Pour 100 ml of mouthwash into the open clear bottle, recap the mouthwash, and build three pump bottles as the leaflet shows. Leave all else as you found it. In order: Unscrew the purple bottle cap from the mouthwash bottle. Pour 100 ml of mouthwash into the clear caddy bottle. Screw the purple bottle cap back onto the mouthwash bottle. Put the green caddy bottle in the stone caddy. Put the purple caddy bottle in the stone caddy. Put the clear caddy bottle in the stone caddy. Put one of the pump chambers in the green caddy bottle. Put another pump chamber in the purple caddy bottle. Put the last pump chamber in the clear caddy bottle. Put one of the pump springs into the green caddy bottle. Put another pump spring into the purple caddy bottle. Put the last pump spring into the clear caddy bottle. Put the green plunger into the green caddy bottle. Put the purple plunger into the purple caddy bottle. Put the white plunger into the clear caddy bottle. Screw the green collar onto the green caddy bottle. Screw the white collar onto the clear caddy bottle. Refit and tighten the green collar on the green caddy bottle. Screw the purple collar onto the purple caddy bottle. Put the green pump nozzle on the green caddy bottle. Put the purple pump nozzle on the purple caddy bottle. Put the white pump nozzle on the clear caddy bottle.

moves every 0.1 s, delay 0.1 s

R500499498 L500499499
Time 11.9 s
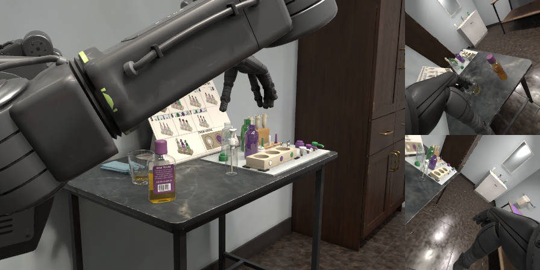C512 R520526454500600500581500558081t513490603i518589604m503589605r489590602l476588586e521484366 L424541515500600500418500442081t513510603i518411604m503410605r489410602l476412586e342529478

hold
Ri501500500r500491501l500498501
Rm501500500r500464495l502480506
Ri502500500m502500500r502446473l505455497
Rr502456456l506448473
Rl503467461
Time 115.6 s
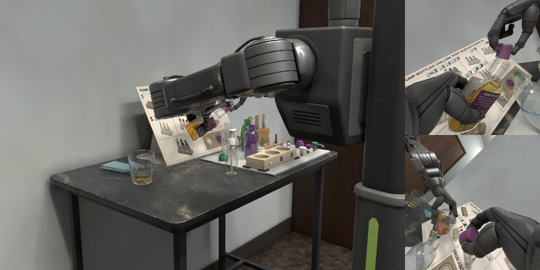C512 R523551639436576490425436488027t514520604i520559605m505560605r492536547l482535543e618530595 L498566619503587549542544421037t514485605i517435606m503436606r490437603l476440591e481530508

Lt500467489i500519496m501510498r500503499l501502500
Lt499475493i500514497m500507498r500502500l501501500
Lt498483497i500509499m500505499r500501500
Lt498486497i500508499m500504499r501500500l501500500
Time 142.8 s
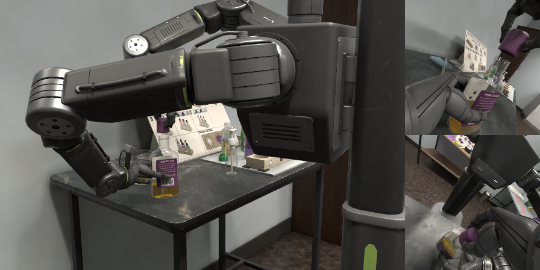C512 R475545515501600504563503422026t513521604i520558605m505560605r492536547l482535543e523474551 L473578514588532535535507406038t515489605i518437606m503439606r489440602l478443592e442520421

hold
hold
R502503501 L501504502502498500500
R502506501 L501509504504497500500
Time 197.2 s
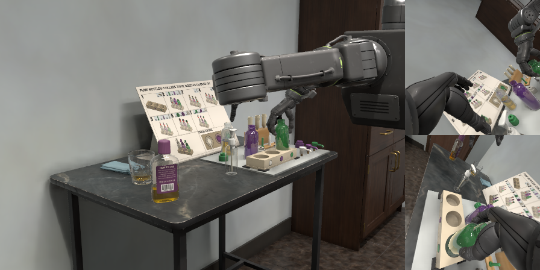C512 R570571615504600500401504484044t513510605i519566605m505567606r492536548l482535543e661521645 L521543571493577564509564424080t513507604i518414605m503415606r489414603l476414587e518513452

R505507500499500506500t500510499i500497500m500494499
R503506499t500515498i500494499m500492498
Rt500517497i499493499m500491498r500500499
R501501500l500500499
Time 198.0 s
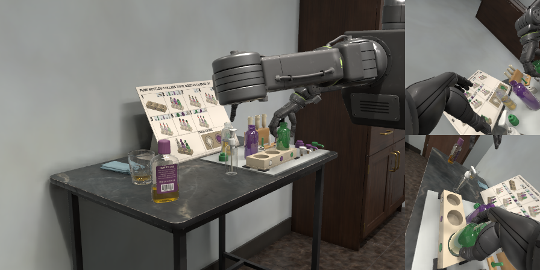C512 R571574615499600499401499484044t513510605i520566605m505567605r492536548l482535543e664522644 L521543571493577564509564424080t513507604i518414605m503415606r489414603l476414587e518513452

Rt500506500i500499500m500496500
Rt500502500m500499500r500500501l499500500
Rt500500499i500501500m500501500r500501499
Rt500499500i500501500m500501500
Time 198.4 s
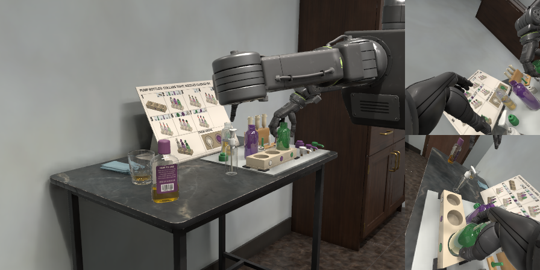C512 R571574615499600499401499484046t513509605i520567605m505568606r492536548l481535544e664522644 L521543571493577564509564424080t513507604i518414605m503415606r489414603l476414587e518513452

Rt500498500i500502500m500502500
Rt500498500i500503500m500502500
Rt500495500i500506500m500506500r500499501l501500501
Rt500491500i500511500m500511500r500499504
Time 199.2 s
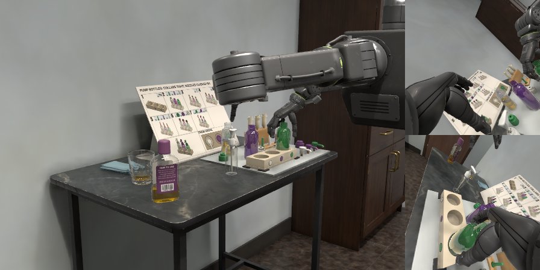C512 R571574615499600499401499484069t513498605i520579605m505580606r492535552l482533546e664522644 L521543571493577564509564424080t513507604i518414605m503415606r489414603l476414587e518513452

R501497499r500499503l501499502
R501486499
R500472500t500501500r500500501l500500501
R494460500500501500500l500500501
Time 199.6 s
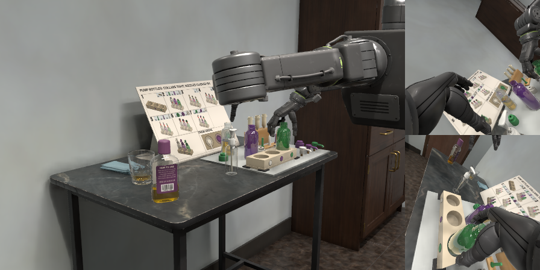C512 R571570615499600499401499484069t513498605i520579605m505580606r492534555l482532549e664521645 L521543571493577564509564424080t513507604i518414605m503415606r489414603l476414587e518513452

R485455500500502500500e484482505
R469461499500505500500
R454471500500508499500l500501501
R444488500500510499500
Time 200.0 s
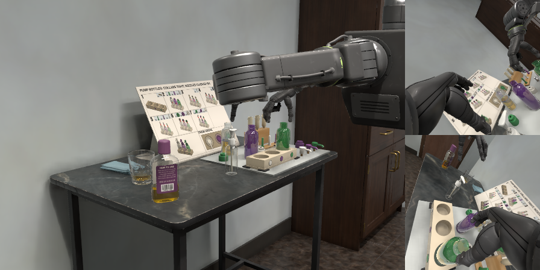C512 R563558615499600499401499489068t513499605i520579605m505580606r492534555l482532549e656516646 L521543571493577564509564424080t513507604i518414605m503415606r489414603l476414587e518513452

R441503500501511499500
R448513499501510500500
R459515499501508500500
R475512499
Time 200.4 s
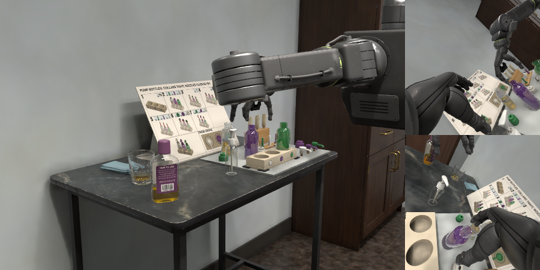C512 R545560615501600500400501500068t513499605i520579605m505580606r492534555l482533550e638518644 L521543571493577564509564424080t513507604i518414605m503415606r489414603l476414587e518513452

hold
hold
hold
hold
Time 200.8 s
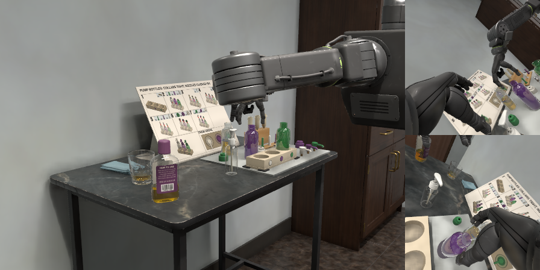C512 R542562615501600500400501502068t513499605i520579605m505580606r492534555l482533550e635519643 L521543571493577564509564424080t513507604i518414605m503415606r489414603l476414587e518513452

hold
hold
R501499501
hold
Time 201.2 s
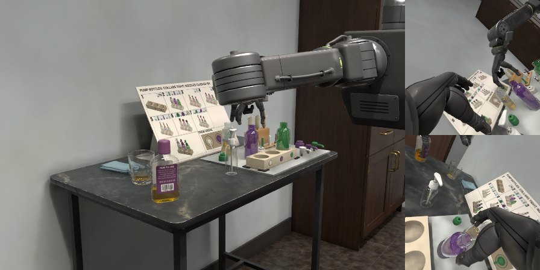C512 R542562615500600500400500502068t513499605i520579605m505580606r492534555l482533550e635519643 L521543571493577564509564424080t513507604i518414605m503415606r489414603l476414587e518513452

hold
hold
R501509500
R501518500
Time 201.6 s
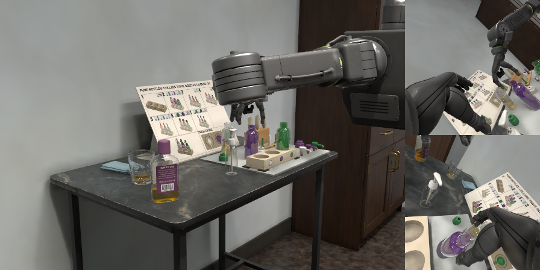C512 R542562615500600500400500502068t513499605i520579605m505580606r492534555l482533550e635519643 L521543571493577564509564424080t513507604i518414605m503415606r489414603l476414587e518513452

R502526499
R502529499e501512498
R502528499e501511498
R501525500
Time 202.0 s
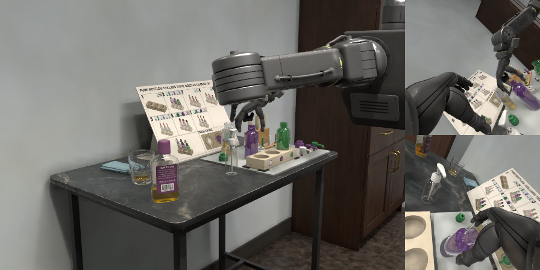C512 R542571615500600500400500502068t513499605i520579605m505580606r492534555l482533550e635523643 L521543571493577564509564424080t513507604i518414605m503415606r489414603l476414587e518513452

R501518500
hold
hold
hold
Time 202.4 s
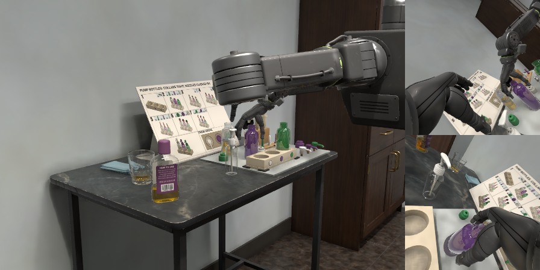C512 R542575615500600500400500502068t513499605i520579605m505580606r492534555l482533550e635525642 L521543571493577564509564424080t513507604i518414605m503415606r489414603l476414587e518513452

hold
Rt500502500i500498500m500498500
Rt500508500i500492500m500492500
Rt500511500i500488500m500489500
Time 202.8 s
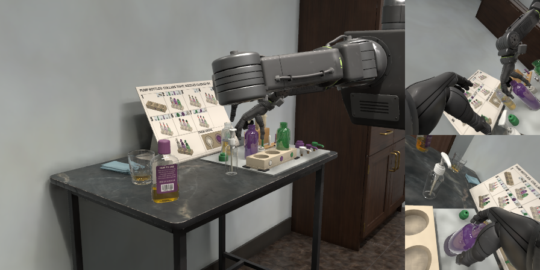C512 R542575615500600500400500502063t513502605i520577605m505577606r492534555l482533550e635525642 L521543571493577564509564424080t513507604i518414605m503415606r489414603l476414587e518513452

Rt500507500i500494500m500492500
Rt501514499i499494500m500493499r500500499l500500499
Rt502534492i499484498m500484496r500500498l500500498
Rt505550478i498473493m499475491r500500497
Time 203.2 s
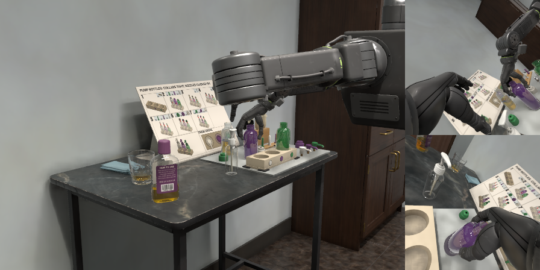C512 R542575615500600500400500502043t513513604i520569605m505569605r492534554l482533549e635525642 L521543571493577564509564424080t513507604i518414605m503415606r489414603l476414587e518513452

Rt505549476i498471492m499474490l501500498
Rt505544480i497473493m499475492r500500498l501500498
Rt504537486i498478495m500480494r500500498
Rt503529491i498482497m501484496r500500498l500500498
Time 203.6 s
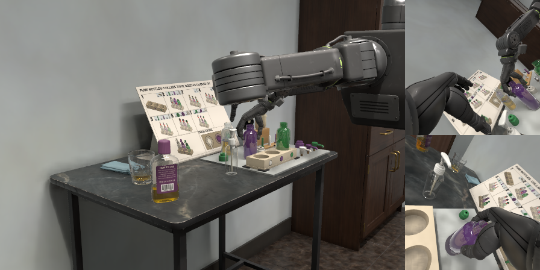C512 R542575615500600500400500502042t512514605i520568605m504568605r492534552l483533547e635525642 L521543571493577564509564424080t513507604i518414605m503415606r489414603l476414587e518513452

Rt502521495i499487498m501489498r500500498l500500498
R501497499t501513498i499491499m501493499r499500498
R503487498t501509499i499493500m500494500r499500498l500500498
R505474496500500499500t501507499i499494499m500496499r500501498
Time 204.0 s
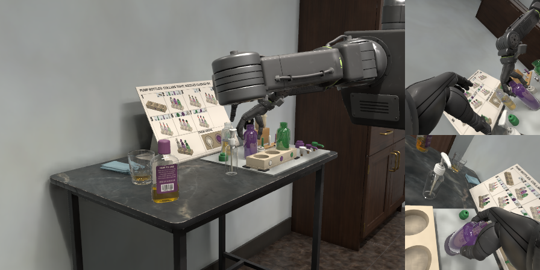C512 R542575615500600500400500502044t512512605i520568605m505568605r492533549l482533545e635525642 L521543571493577564509564424080t513507604i518414605m503415606r489414603l476414587e518513452

R512462490500500496500t501507499i499495499r500501499l500501499
R518457482499500493500t501506500i500497500m500498500r500502500l500501500
R527468473499500490500t501508500i500496500r500501501l500501501
R533484468499500488500t501513499i500494500m500495500e498484502
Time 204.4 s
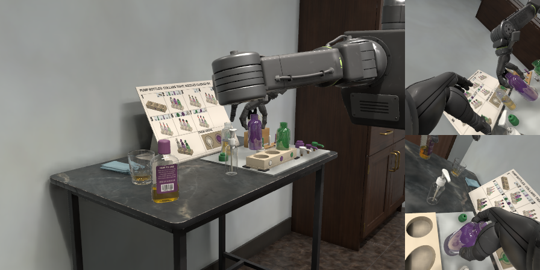C512 R547563610506600500400506502045t513511605i520568605m505568606r492535549l482534544e636519643 L521543571493577564509564424080t513507604i518414605m503415606r489414603l476414587e518513452

R530500471500500489500t501518497i499490499m500491498
R523510479500500491500t501519497r500501499l500500499
R513510487t501516497i499491499m500492498
Rt501512498i499493499m500495499r499501498l500501498
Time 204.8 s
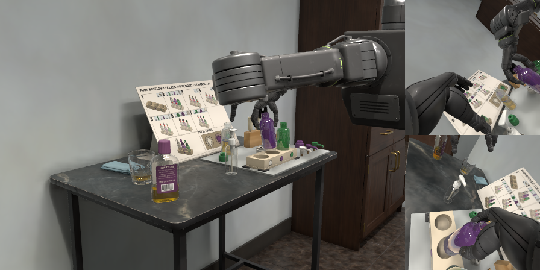C512 R555564603516599500401516502043t513512605i520568605m505567605r492536548l482534544e635518643 L521543571493577564509564424080t513507604i518414605m503415606r489414603l476414587e518513452

R503502497t501509499i499494499m500496499
Rt501507499i499495499m500497499
Ri499496500r500499501l501499501
Rt500510499i499495500m500496499
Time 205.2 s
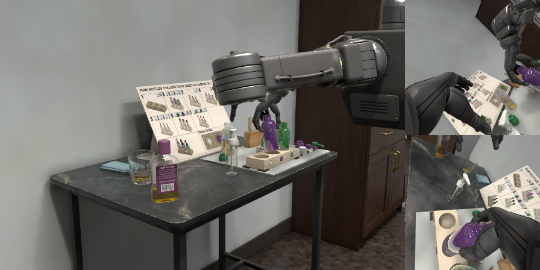C512 R556565602517599500401517502044t513510604i520567605m505567605r491536547l482535543e635518643 L521543571493577564509564424080t513507604i518414605m503415606r489414603l476414587e518513452

R502500500501500500500t500515498i499492499m500494499
R503501500503500500500t501520497i499490499m500492499e498495500
R503502500r500501499l500501499e499492501
R503504500t501518497e498493500
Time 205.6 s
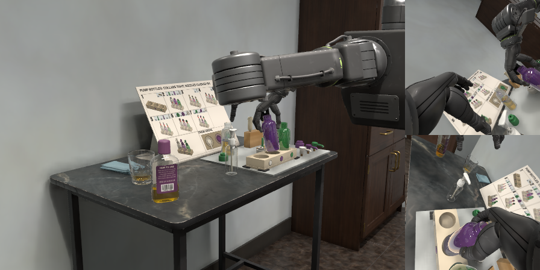C512 R556565602517599502401517502043t513512604i520568605m505567606r491535548l482534544e635517643 L521543571493577564509564424080t513507604i518414605m503415606r489414603l476414587e518513452

R503506500t501514498i499492499m500494498e499495500
R502505500501500500500t501511499i499493500m500495499
R501504500t500509499i500494499m501496499
R499502499
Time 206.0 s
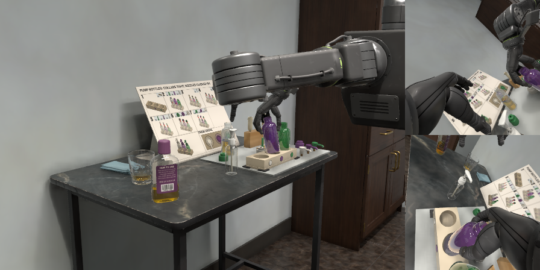C512 R557567602517598503402517502044t513511605i520568606m505567605r491536547l482535543e634515644 L521543571493577564509564424080t513507604i518414605m503415606r489414603l476414587e518513452

R498501500t500511499
R497501500t501511499
R498502500t501512499i499494500m500495499
R500503500
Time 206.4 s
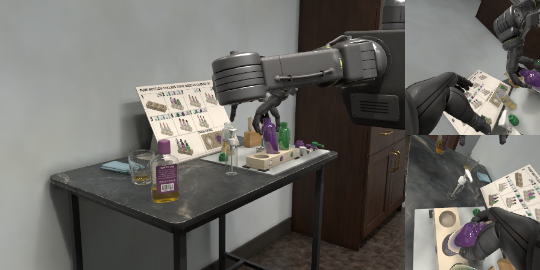C512 R555568602517598503402517502044t513511605i520567605m506567605r491536547l482535543e634516643 L521543571493577564509564424080t513507604i518414605m503415606r489414603l476414587e518513452

R503504500500500501500
R505505500500500503500
R507507500500500506500
R509508500500500508500
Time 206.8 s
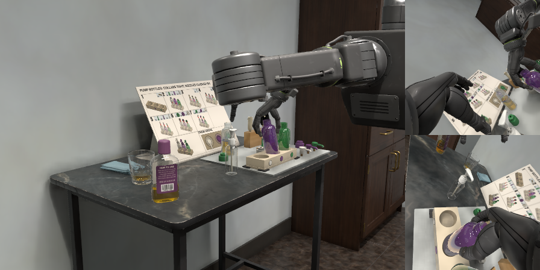C512 R556569603515599503401515502044t513511605i520568606m506567605r491536547l482535543e635517644 L521543571493577564509564424080t513507604i518414605m503415606r489414603l476414587e518513452

R510508499500500510500t501510499m500496499
R511508499500500511500
R509508499500500510500t502510499e520516500
R507508499500500508500t502511499
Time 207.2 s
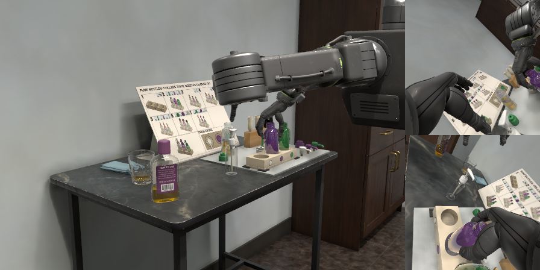C512 R559572602504600503400504502044t513511605i520568606m506567605r491536547l482535543e642521644 L521543571493577564509564424080t513507604i518414605m503415606r489414603l476414587e518513452

R505507500m500495499
Rt501512498i499493499
Rt500513498
hold
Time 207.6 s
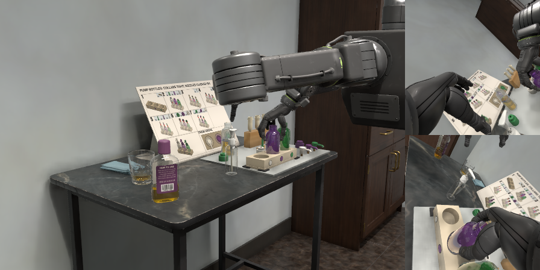C512 R559574602500600503400500502044t514511604i520567605m506567605r491536547l482535543e645523644 L521543571493577564509564424080t513507604i518414605m503415606r489414603l476414587e518513452

Rr500500499
hold
Rt501510499i499495499m500496499
Rt500503500i500498500m500499500r500500501
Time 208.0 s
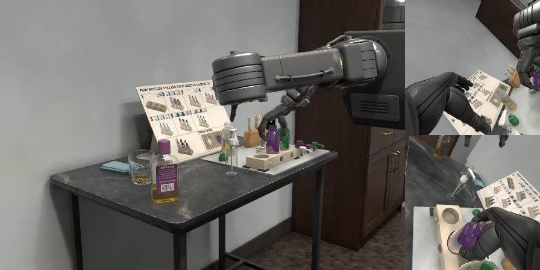C512 R559574602500600503400500502044t513511604i520567605m506567605r492536547l482535543e645523644 L521543571493577564509564424080t513507604i518414605m503415606r489414603l476414587e518513452

Rt500499500i500501500m500501500
Rt500499500i500501500m500501500
Rt500498500i500502500m500502500
Rt500498500i500503500m500503500
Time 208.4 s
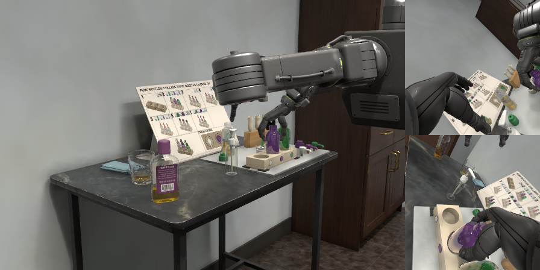C512 R560574602500600503400500502048t513509604i520569605m506569605r492536548l482535543e645523644 L521543571493577564509564424080t513507604i518414605m503415606r489414603l476414587e518513452

Rt500494500i500506500m500506500r500500501l500499501
Rt500490500i500510500m500510500
Rt500492500i500508500r500497503l500498504
Rr500499503l500499503
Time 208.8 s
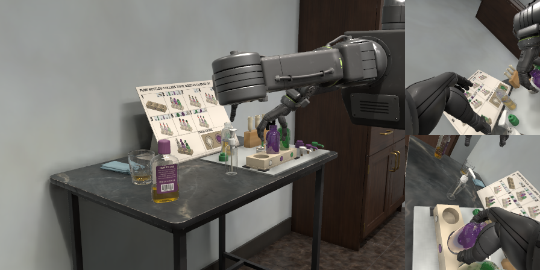C512 R559574602500600503400500502065t513500605i520578605m506578605r492535549l482534544e645523644 L521543571493577564509564424080t513507604i518414605m503415606r489414603l476414587e518513452

hold
Rr500500502l500500501
Rl501500501
Rr500500502
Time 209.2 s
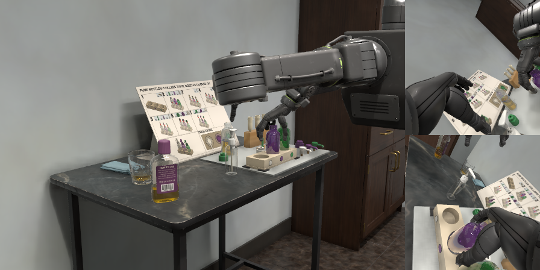C512 R559574602500600503400500502068t513499604i520580605m506579605r492534552l482533547e645523644 L521543571493577564509564424080t513507604i518414605m503415606r489414603l476414587e518513452

R501497499r500500502l500500501
R501485499l500500501
R499470500r500500502l500500501
R492459506500502501500l500500501
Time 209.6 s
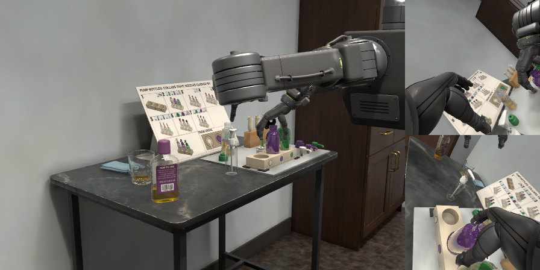C512 R559570602500600503400500502068t513499604i520580605m506579605r492534554l482533548e645522645 L521543571493577564509564424080t513507604i518414605m503415606r489414603l476414587e518513452

R483456513500504500500l500500501
R468463523500509500500l500500501
R456472531499512500500e469486496
R447484537499514500500l501500501e462489493
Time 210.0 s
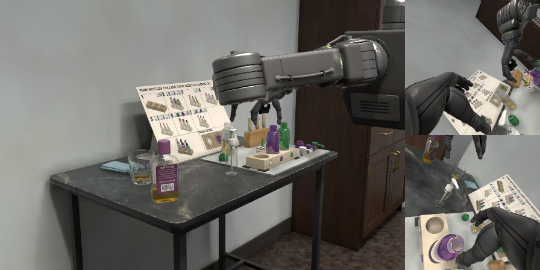C512 R551558608500600502401500510068t513499604i520580605m506579605r492534555l482533549e639516644 L521543571493577564509564424080t513507604i518414605m503415606r489414603l476414587e518513452

R444493540499515501500
R444503541499516501500
R446511539499515501500
R453514534499513501500
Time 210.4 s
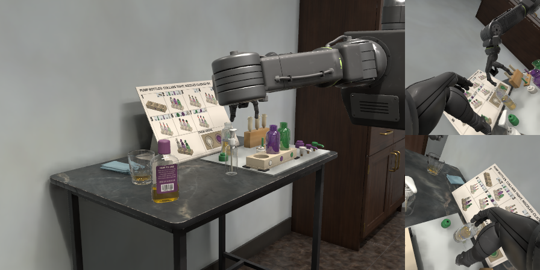C512 R532558621501600500404501526068t513499605i520580605m506579605r492534555l482533550e626515641 L521543571493577564509564424080t513507604i518414605m503415606r489414603l476414587e518513452

R462514527500511501500
R477510518
hold
R497502504
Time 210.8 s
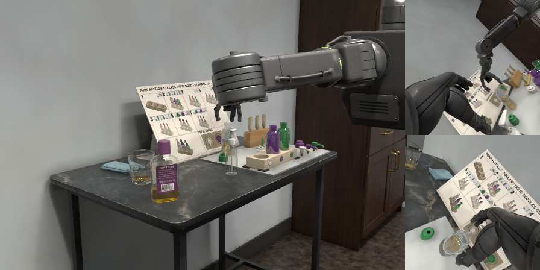C512 R522561628501600499406501535068t513499605i520580605m506579605r492534555l482533550e618517637 L521543571493577564509564424080t513507604i518414605m503415606r489414603l476414587e518513452

hold
hold
hold
R501509499
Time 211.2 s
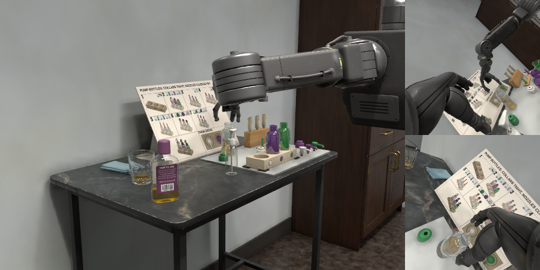C512 R522561628500600500406500535068t513499605i520580605m506579605r492534555l482533550e618517637 L521543571493577564509564424080t513507604i518414605m503415606r489414603l476414587e518513452

R501518499
R501526499e498511497
R501529500e499512497
R500528500e497512496
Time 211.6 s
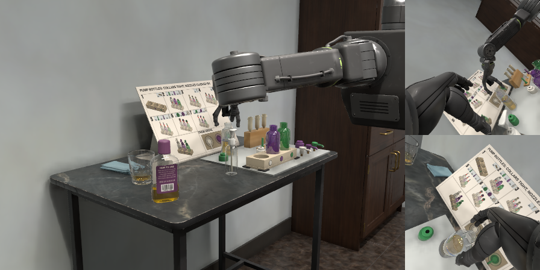C512 R522568628500600500407500535068t513499605i520580605m506579605r492534555l482533550e618520636 L521543571493577564509564424080t513507604i518414605m503415606r489414603l476414587e518513452

R501526500e497513496
R501518500e498509497
R501509500500501501500
hold
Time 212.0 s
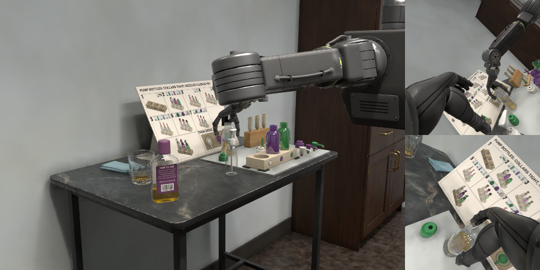C512 R522575628500600500407500536068t513499605i520580605m506579605r492534555l482533550e617523635 L521543571493577564509564424080t513507604i518414605m503415606r489414603l476414587e518513452

hold
hold
hold
Rt500506500i500494500m500494500
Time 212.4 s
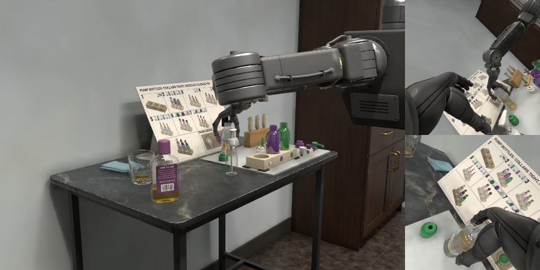C512 R521575628500600500407500536068t513499605i520580605m506579605r492534555l482533550e617524635 L521543571493577564509564424080t513507604i518414605m503415606r489414603l476414587e518513452

Rt500511500i500488500m500489500
Rt500512500i500488500m500488500
Rt500507500i500497500m500497500
Rt501523496i499491499m499491498r500500498l500500498
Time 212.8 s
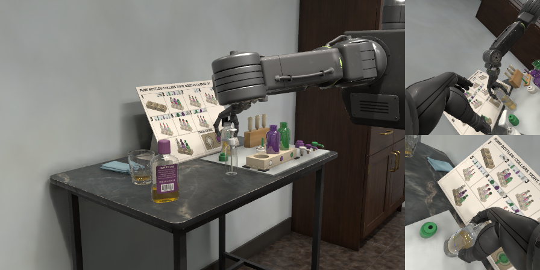C512 R522575628500600500407500536047t513509605i520568605m506569605r492534555l482533550e617524635 L521543571493577564509564424080t513507604i518414605m503415606r489414603l476414587e518513452

Rt504541487i498481497m499482495
Rt506550476i497473493m499474490r500500498
Rt504543482i498476495m500477492r500500498l500500498
Rt503540484m500477493r500500498
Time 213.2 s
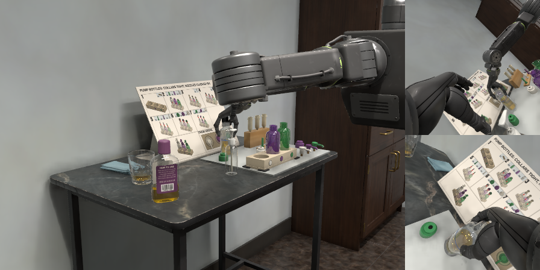C512 R521575628500600500407500536041t513514604i520568605m504568605r492534553l482533548e617524635 L521543571493577564509564424080t513507604i518414605m503415606r489414603l476414587e518513452

Rt502532489i498480496m501481495r500500498l501500498
Rt501524494i498485498m501485497r500500498l501501498
Rt501516497i498490499m501490499r500500498
R504495495500500499500t501511498i499493499m500493499r500500498l500500498
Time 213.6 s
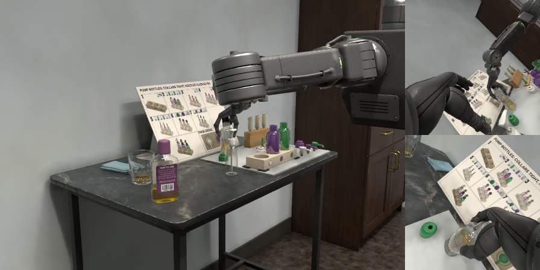C512 R521575628500600500407500536043t512512604i521567605m505568605r492534550l483534545e617524635 L521543571493577564509564424080t513507604i518414605m503415606r489414603l476414587e518513452

R509486487499500498500t501508499i499495499m500494499r500500498l500500498
R517479473499500497500t500507499i499496499m500495499
R525475458498499495500t500506500i499497500m501496500r500501499l500501500
R531475446497499494500t500505500i499498500m501497500r500501500l500500501e502485504
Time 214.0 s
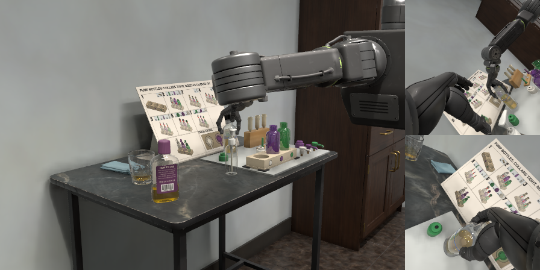C512 R526571621502600499407502536045t512510604i520567605m505568605r492534549l482534544e619522637 L521543571493577564509564424080t513507604i518414605m503415606r489414603l476414587e518513452

R535475441497500493500t500510499i499496500m501495499r500501501e500475504
R537478438497500492500t501515498i499493499m500493498r499501500e493463501
R537483438496500491500t501521497i499490499m500490498l500501500e489455499
R534492444497500492500i499491499r500501498l500501499e486455494
